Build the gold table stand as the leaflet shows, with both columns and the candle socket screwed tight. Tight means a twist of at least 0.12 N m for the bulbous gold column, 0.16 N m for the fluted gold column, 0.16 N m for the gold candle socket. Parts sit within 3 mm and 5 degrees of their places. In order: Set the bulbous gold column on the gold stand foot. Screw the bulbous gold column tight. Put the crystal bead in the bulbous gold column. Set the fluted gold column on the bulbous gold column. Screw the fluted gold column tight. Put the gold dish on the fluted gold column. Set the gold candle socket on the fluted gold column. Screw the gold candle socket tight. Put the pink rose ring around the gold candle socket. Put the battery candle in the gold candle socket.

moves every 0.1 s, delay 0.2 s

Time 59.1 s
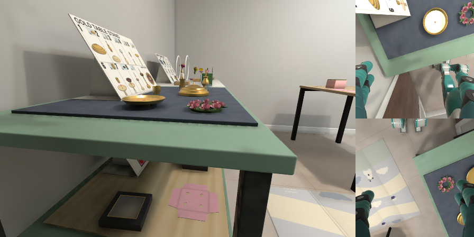C515 R540444308500600500415500552126t500425646i512574647m488574647e584420258 L441441354500600500585500448126t500575645i512426647m488426647e406418299

hold
R500498500 L500498500
R499492499e499493499 L500493499e500493499
R499485499e498485497 L499485499e499486498
R499479499501500500500e497478496 L499479499501500500500e499479497
R499475499e495476496 L499475499e502475495
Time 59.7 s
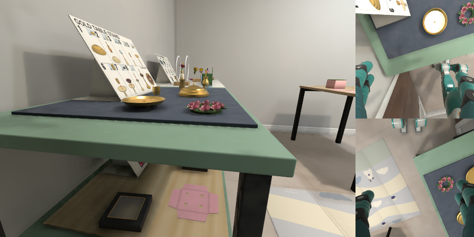C515 R540443307500600500415500552126t500425646i512574647m488574647e584421258 L441440354500600500585500448126t500575645i512426647m488426647e406419299

R499471499e493475496 L500471499501500499500e504472494
R500474499500500499500e494477497 L500474499e503474495
R500477499501500499500e496478496 L499477499e501475495
R500478499e496478496 L499478499e501474495
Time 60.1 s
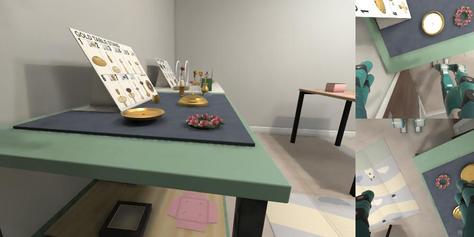C515 R539441306500600501415500552126t500425646i512574647m488574647e581420255 L440438352501600501585500448126t500575645i512426647m488426647e406418296

R500478499e496478496 L500478499e501474494
R499477499e494477495 L500477499501500500500e501472494
R499478499e494478495 L499478499e501472493
R500480499e494479494 L499479499e502472492
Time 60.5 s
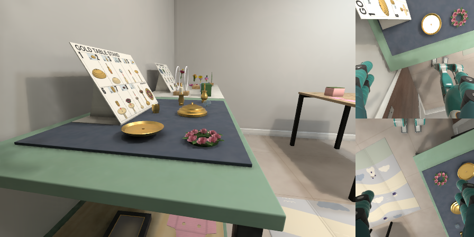C515 R538442304501600502415500552126t500425646i512574647m488574647e578421252 L439439351501600501585500448126t500575645i512426647m488426647e406417293

R500478500501500499500e492478493 L499478499e503471492
R500478500e490478492 L500478500e505471492
R499479500500500500500e488478491 L500479500e507471492
R501483501e486481491 L501483501e510473492
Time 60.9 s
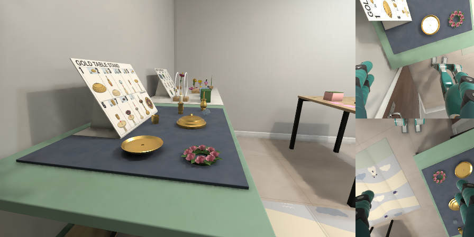C515 R537444303501600502415500552126t500425646i512574647m488574647e574422249 L438441349501600502585500448126t500575645i512426647m488426647e407415288

R502489503499500501500e485484491 L502489503499500500500e511478495
R503497504499500501500e486490492 L503496505e512485499
R503503505499500501500e491497497 L503502506499500501500
R502506504e498502502
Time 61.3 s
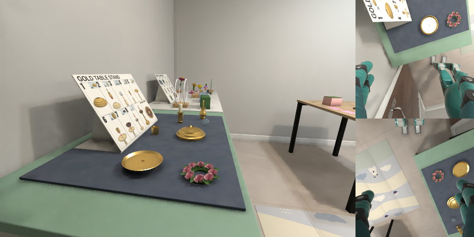C515 R537450302501600501415500552126t500425646i512574647m488574647e568427244 L438447349500600501585500448126t500575645i512426647m488426647e410418285

L500503502
hold
hold
R499497498500500500500
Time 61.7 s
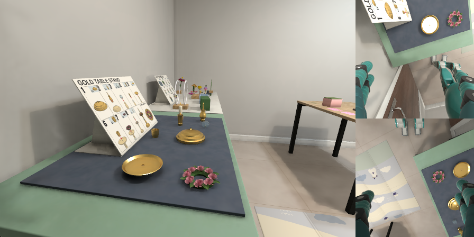C515 R538454304500600500415500552126t500425646i512574647m488574647e566430243 L439451350499600500585500448126t500575645i512426647m488426647e413419285

B501498502
B503495504
B506491506
R501499499 B509487509
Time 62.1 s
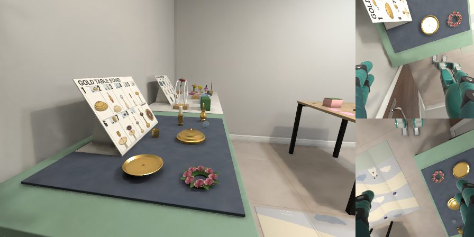C515 R538453304500600500415500552126t500425646i512574647m488574647e566429243 L439451350500600500585500448126t500575645i512426647m488426647e413419285

B511484512
B513481514
B515478516
B517475518
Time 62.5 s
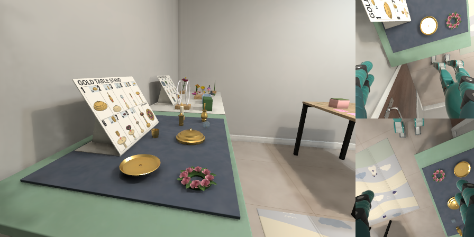C515 R538453304500600500415500552126t500425646i512574647m488574647e565429243 L439450350500600500585500448126t500575645i512426647m488426647e412419286

B518473520
B520471522
B522468523
B523466525
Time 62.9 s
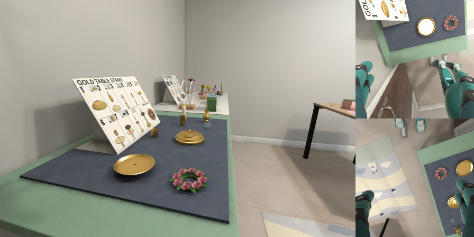C515 R538453304500600500415500552126t500425646i512574647m488574647e564429243 L439450350500600500585500448126t500575645i512426647m488426647e412419286

B524465526
B526463527
B526462528
B526462528
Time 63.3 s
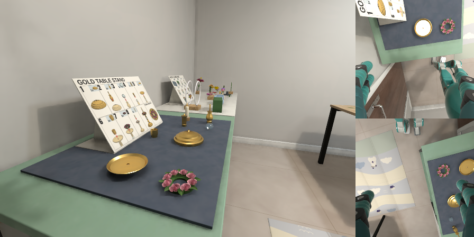C515 R538453304500600500415500552126t500425646i512574647m488574647e566429243 L439450350500600500585500448126t500575645i512426647m488426647e413419285

B527462528
B527462529
B527462529
B526462528
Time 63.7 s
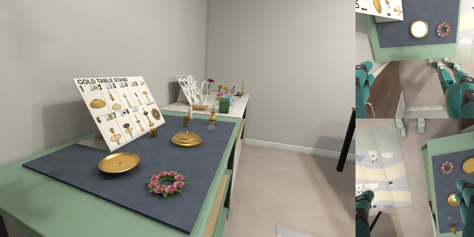C515 R538453304500600500415500552126t500425646i512574647m488574647e564429242 L439450350500600500585500448126t500575645i512426647m488426647e411419286

B525463527
B524464526
B524466525
B523467524
